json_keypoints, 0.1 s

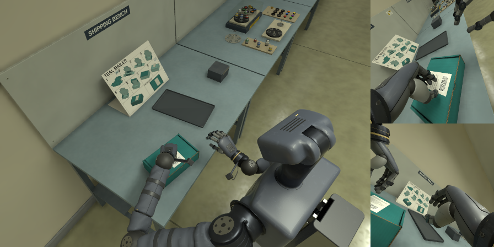R 436 -123 168, 87 0 -50, 50 -1 87, 30, tips 15 24 124, 21 69 125, 4 69 125, -12 70 121, -27 72 109. L 513 55 126, 9 -8 -99, -65 75 -12, 20, tips 12 -28 124, 23 -63 129, 4 -62 126, -13 -63 122, -29 -65 110. Base. Camera 21 442 1152, 46 -44 -77, -70 -72 -1
{"right": {"points": [331.8, -122.7, 227.9, 423.1, -122.4, 146.1, 448.2, -122.8, 189.6], "thumb": [15.1, 23.9, 124.3], "index": [20.7, 69.0, 125.2], "middle": [4.1, 69.2, 125.3], "ring": [-12.5, 70.1, 121.4], "little": [-27.1, 71.9, 109.4]}, "left": {"points": [502.0, 65.0, 244.6, 499.8, 69.8, 123.1, 525.9, 40.0, 128.0], "thumb": [12.3, -27.8, 124.1], "index": [22.5, -63.2, 128.6], "middle": [4.0, -62.4, 126.1], "ring": [-13.0, -63.2, 122.1], "little": [-28.7, -65.0, 110.3]}, "base": [0.0, 0.0, 0.000]}

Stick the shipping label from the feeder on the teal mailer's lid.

{"right": {"points": [331.5, -122.4, 228.1, 422.7, -121.9, 146.2, 448.0, -122.2, 189.9], "thumb": [15.0, 24.0, 124.3], "index": [20.7, 69.0, 125.9], "middle": [4.2, 69.3, 125.3], "ring": [-12.5, 70.1, 121.3], "little": [-27.2, 72.1, 109.5]}, "left": {"points": [496.8, 109.6, 260.5, 487.5, 122.0, 137.7, 527.2, 76.7, 145.1], "thumb": [12.1, -18.8, 124.3], "index": [21.3, -75.0, 127.2], "middle": [4.0, -74.3, 125.1], "ring": [-13.0, -75.2, 121.2], "little": [-27.9, -73.5, 109.6]}}
